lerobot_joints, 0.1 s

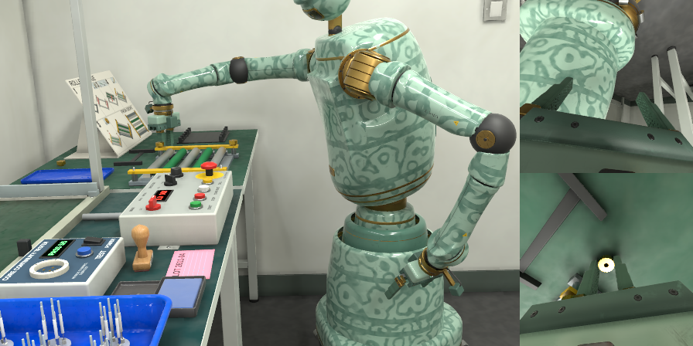R joints 104 41 -94 67 121 -100 97, 652 -324 779, 0 0 -100, -64 -77 0, 26. L joints -49 43 -19 96 141 -21 30, 28 258 485, 23 -59 -78, 93 37 -1, 110. Torso joints 166. Base. Camera 547 1545 1165, -11 -96 -25, -99 12 -4
{"right_j1.pos": 103.7, "right_j2.pos": 40.7, "right_j3.pos": -94.0, "right_j4.pos": 66.6, "right_j5.pos": 120.6, "right_j6.pos": -99.7, "right_j7.pos": 96.6, "right_grip.pos": 24, "left_j1.pos": -48.7, "left_j2.pos": 43.5, "left_j3.pos": -18.5, "left_j4.pos": 96.4, "left_j5.pos": 141.1, "left_j6.pos": -21.2, "left_j7.pos": 30.2, "left_grip.pos": 100, "t1.pos": 165.6, "forward.pos": 0.0, "left.pos": 0.0, "turn_left.pos": 0.0}

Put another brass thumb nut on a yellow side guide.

{"right_j1.pos": 104.4, "right_j2.pos": 41.0, "right_j3.pos": -94.1, "right_j4.pos": 67.4, "right_j5.pos": 121.1, "right_j6.pos": -100.4, "right_j7.pos": 97.3, "right_grip.pos": 16, "left_j1.pos": -48.8, "left_j2.pos": 43.4, "left_j3.pos": -18.5, "left_j4.pos": 96.3, "left_j5.pos": 141.1, "left_j6.pos": -21.2, "left_j7.pos": 30.2, "left_grip.pos": 100, "t1.pos": 165.6, "forward.pos": -0.1, "left.pos": 0.0, "turn_left.pos": 0.0}
